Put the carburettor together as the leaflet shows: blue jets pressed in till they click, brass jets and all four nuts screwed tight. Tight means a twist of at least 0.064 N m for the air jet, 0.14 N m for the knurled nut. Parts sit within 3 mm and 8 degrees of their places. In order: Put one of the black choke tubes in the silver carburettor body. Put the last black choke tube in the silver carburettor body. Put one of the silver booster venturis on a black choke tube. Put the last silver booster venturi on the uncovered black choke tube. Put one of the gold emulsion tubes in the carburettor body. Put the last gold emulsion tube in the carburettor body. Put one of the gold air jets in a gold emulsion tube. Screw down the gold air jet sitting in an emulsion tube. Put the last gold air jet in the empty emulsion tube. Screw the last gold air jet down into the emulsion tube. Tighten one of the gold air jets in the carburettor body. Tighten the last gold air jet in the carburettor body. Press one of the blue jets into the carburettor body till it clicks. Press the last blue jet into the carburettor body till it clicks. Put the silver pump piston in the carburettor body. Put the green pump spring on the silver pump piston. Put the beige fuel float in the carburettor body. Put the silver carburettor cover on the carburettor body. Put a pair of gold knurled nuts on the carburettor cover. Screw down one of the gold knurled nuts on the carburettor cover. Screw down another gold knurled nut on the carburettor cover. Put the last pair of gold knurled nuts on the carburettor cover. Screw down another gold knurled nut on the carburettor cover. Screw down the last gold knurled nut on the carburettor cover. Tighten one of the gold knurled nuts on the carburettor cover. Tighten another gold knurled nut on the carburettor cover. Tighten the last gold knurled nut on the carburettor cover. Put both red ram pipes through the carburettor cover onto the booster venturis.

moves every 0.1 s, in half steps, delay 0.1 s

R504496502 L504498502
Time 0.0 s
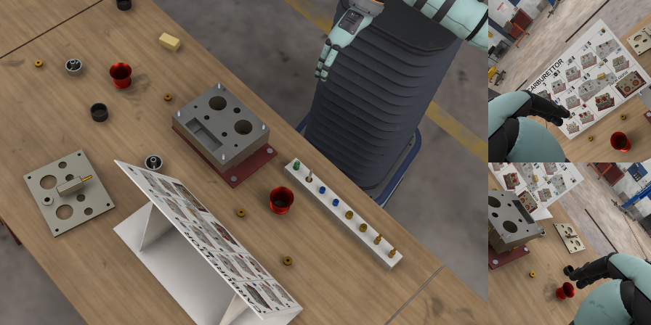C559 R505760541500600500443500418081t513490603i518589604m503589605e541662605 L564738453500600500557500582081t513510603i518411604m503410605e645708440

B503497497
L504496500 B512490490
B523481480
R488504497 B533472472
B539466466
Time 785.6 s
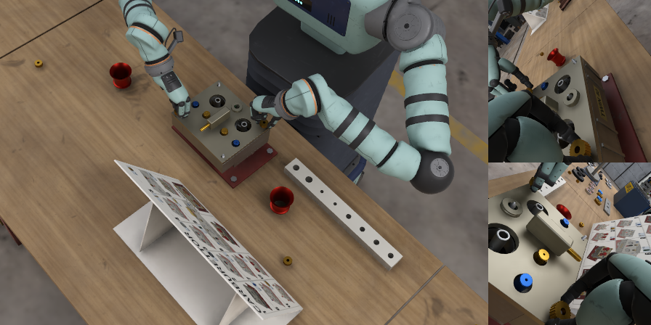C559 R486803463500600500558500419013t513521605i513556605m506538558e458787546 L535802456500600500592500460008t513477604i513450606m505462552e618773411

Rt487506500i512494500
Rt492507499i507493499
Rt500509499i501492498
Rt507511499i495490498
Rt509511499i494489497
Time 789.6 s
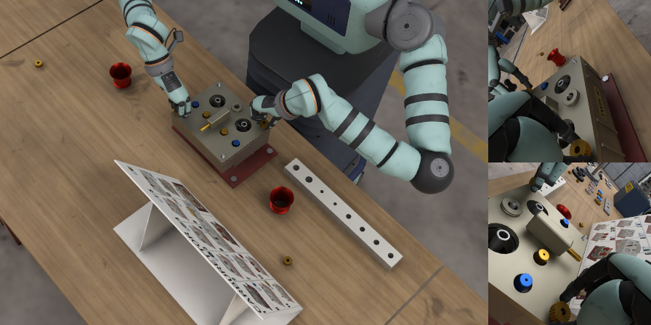C559 R486803463500600500558500419013t507521605i519555605m505538558e458787546 L535802456500600500592500460008t513477604i513450606m505462552e618773411

Rt493508499i506493499
Rt501510499i499491498
Rt507511499i494489497
Rt509510499i494489497
Rt510506499i496493498
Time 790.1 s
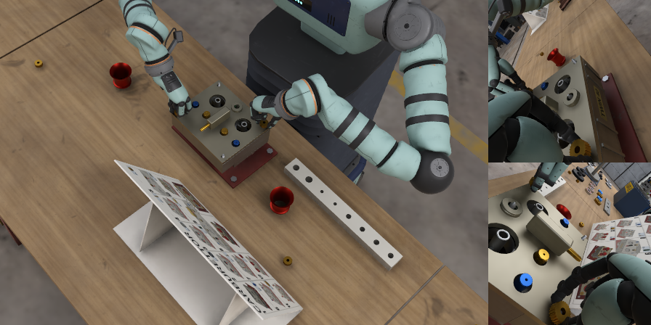C559 R486803463500600500558500419000t502530605i522546605m505538558e458787546 L535802456500600500592500460008t513477604i513450606m505462552e618773411

Ri496494498
Rt510506498i496494497
Rt510507498i495493497
Rt510508498
Rt511509497i496492496
Ri496491496
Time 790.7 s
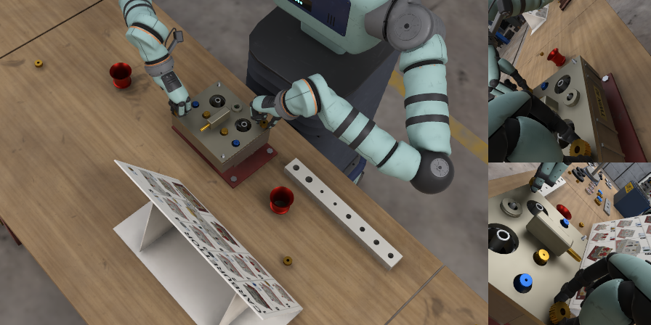C559 R486803463500600500558500419005t506526604i518549605m505538558e458787546 L535802456500600500592500460008t513477604i513450606m505462552e618773411

Rt510511497
Ri499490497
Rt505498500i499503500
Rt504496500i499505500
Rt502496500i500505500
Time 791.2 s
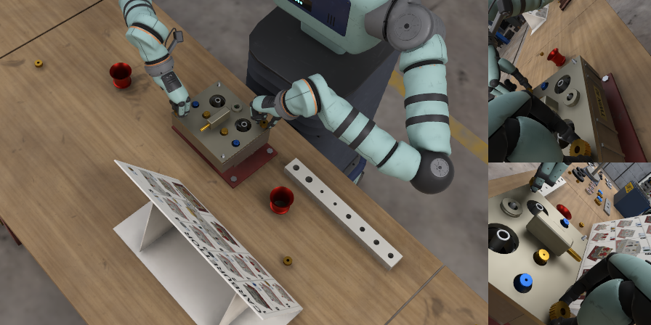C559 R486803463500600500558500419009t512524605i513552605m506538558e458787546 L535802456500600500592500460008t513477604i513450606m505462552e618773411

Rt495498500i504503500
Rt489502500i510499500
Rt487505500i512495500
Rt491507500i509493500
Rt498508499i502492499
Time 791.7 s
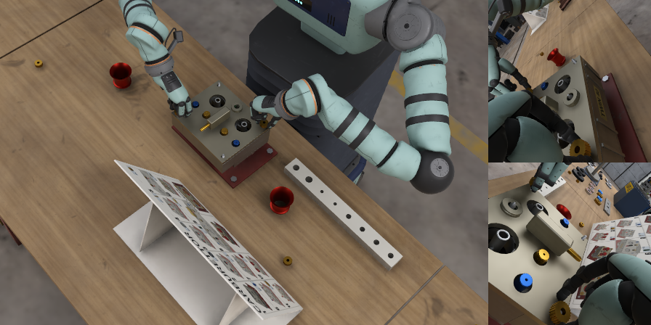C559 R486803463500600500558500419009t502524605i524553605m505538558e458787546 L535802456500600500592500460008t513477604i513450606m505462552e618773411

Rt506511499i496490498 Lt500489497
Rt509511498i493489496
Rt509506500i495493498
Rt509506499
Rt509506499i496493497
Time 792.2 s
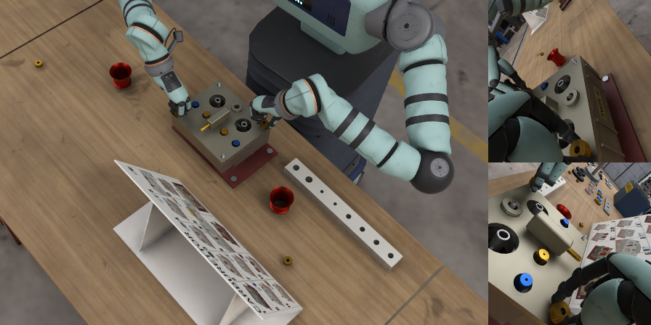C559 R486803463500600500558500419000t503529605i522547605m505538558e458787546 L535802456500600500592500460008t513477604i513450606m505462552e618773411

Rt510507498i496493497
Rt510507498i495493497
Rt511508497
Rt512509497i496492496
hold
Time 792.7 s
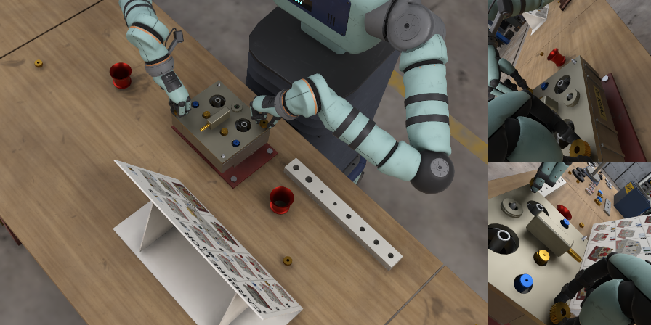C559 R486803463500600500558500419004t505527604i517549605m505538558e458787546 L535802456500600500592500461008t512477604i513450606m505462552e618773411

hold
Rt507509498i499492497
Rt507502499i499499499
Rt507496500i498505500
Rt507495500i498506500
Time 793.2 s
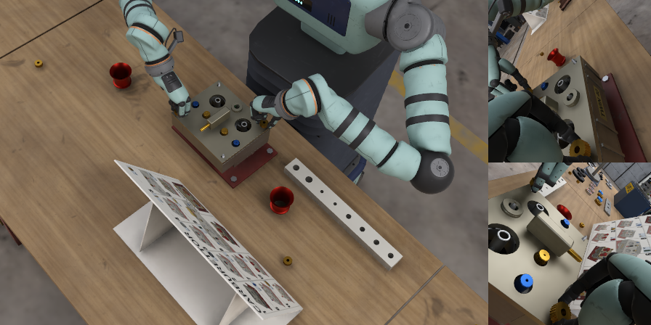C559 R486803463500600500558500419007t508525604i514551605m505538558e458787546 L535802456500600500592500461008t512477604i513450606m505462552e618773411

hold
Rt501498500
Rt499499500i500501500
Rt499500500
Rm500500501
Ri500501500m500499503
hold
Rt500503500i500498500m500499503
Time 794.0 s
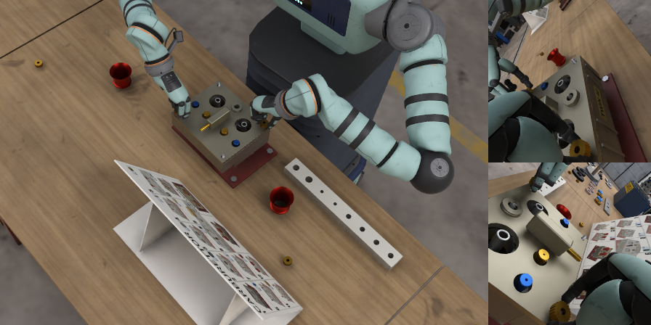C559 R486803463500600500558500419014t513521604i513557605m506537560e458787546 L535802456500600500592500461008t512477604i513450606m505462552e618773411

Rt500504500i500496500
hold
R500496502t500504500i500496500
Rt500499500i500496500
Rt500501500i500499500 Lt502489497
Rt500507498i501494498m500500499
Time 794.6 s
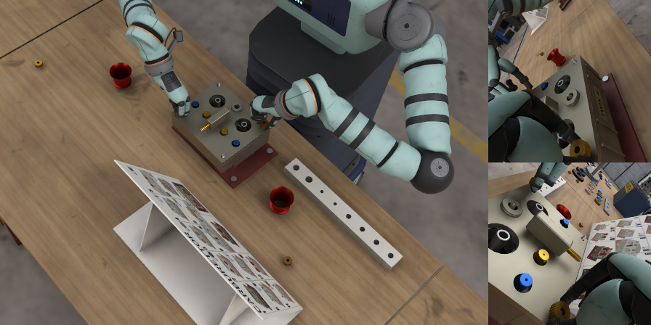C559 R486803463500600500558500419008t513524604i513553605m506537562e458787546 L535802456500600500592500461008t513477604i513450606m505462552e618773411

Rt501514496i502488496m500500497
Rt502516495i503485495
Rt501515495m500500497
Rt501515496i502485495m500500497
Rt500513497i501488496
Rt500508498i500493498m500500497
Rt500509497i501491497
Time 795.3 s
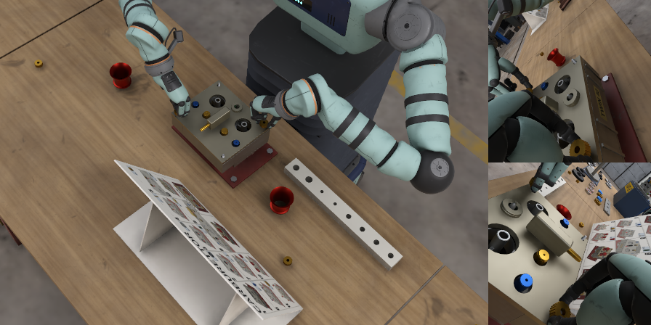C559 R486803463500600500558500419007t513525604i513552605m506537557e458787546 L535802456500600500592500460008t513477604i513450606m505462552e618773411

Rt500506498i501494498m500500497
hold
Ri501494498
Rm500501499
hold
R500496502500502500500
R500496502500508500500
R500496502500512500500
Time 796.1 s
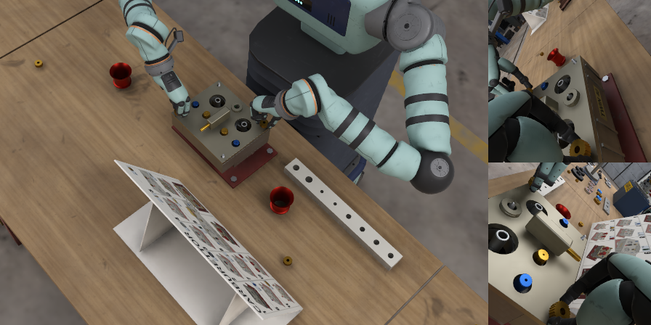C559 R486803463500600500556500417008t513524604i513552605m506538554e458787547 L535802456500600500592500460008t513477604i513450606m505462552e618773411

R500498502500510500500
hold
R500496502
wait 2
Rt501508498i501492498m500500499
R500496502500508500500
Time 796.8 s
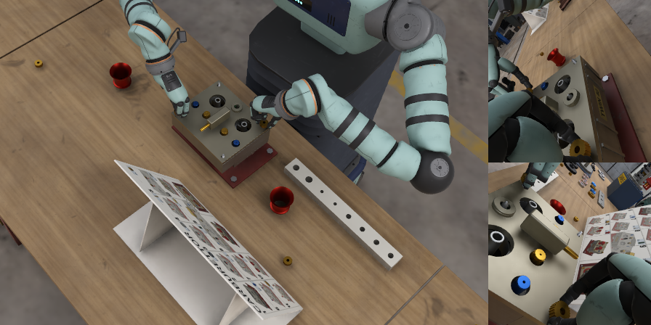C559 R486803463500600500552500415008t513525604i513552605m506538553e458787547 L535802456500600500592500460008t513477604i513450606m505462552e618773411

R500496502498514500500t501509498
R502498502498510500500i501491497
Rt501510498
hold
hold
R500496502500508500500
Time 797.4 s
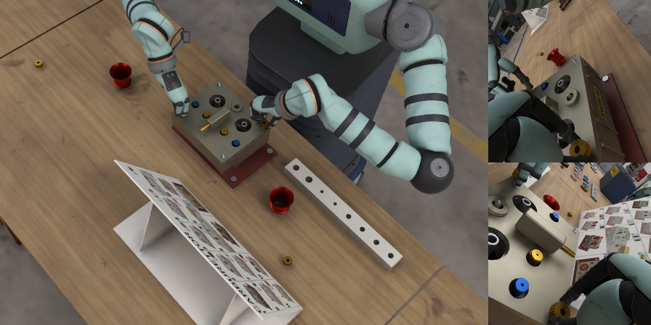C559 R486803463500600499546499411007t512525604i513552605m506538553e458787548 L535802456500600500592500460008t513477604i513450606m505462552e618773411

R498496500500514500500
R500498500500510500500
hold
R500496502
hold
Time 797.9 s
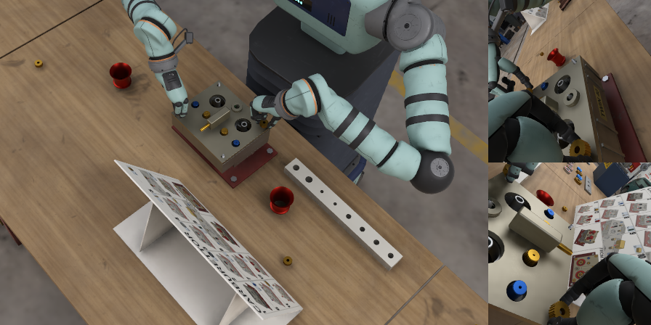C559 R486803463500600500540499408007t512525604i513551605m506538553e458787548 L535802456500600500592500460008t513477604i513450606m505462552e618773411

hold
hold
R500498502500508500500
R500498502500514500500
R500498502500510500500
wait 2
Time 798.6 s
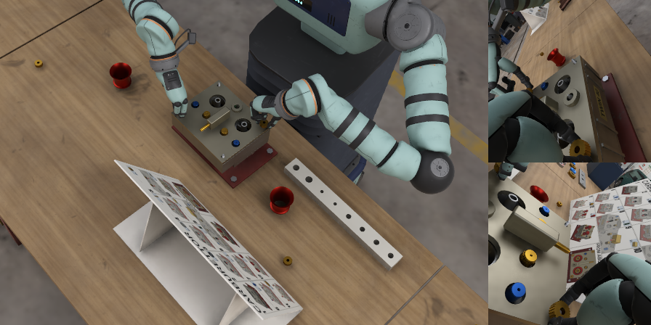C559 R486803463500600500534500406007t512525604i513552605m506538553e458787549 L535802456500600500592500460008t513477604i513450606m505462552e618773411

R500496502500508500500
R500496500500516500500t503510497i501492498
hold
hold
hold
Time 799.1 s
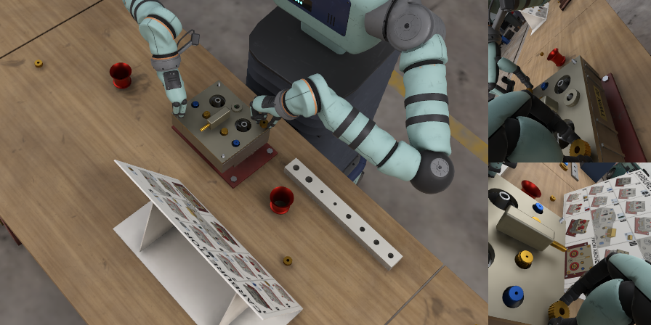C559 R485803463500600500527500404007t512525604i513551605m506538553e457787549 L535802456500600500592500460008t513477604i513450606m505462552e618773411

R500496502500508500500t504511497i501492497
R502496502500516500500t504512497i501491497
hold
hold
R500496502t505513496
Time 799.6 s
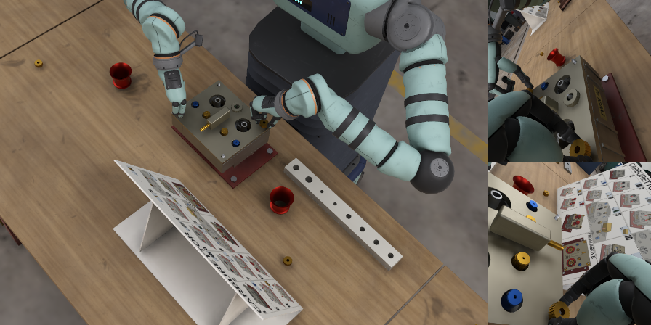C559 R485803463500600500520500402007t512525604i513551605m506538553e457787549 L535802456500600500592500460008t513477604i513450606m505462552e618773411

Rt505514495i502489496
R500496502500502500500t505517494i502487495
R500496502500508500500
R500496502500514500500t505516495e504508498
R500496502498512500500e506508497
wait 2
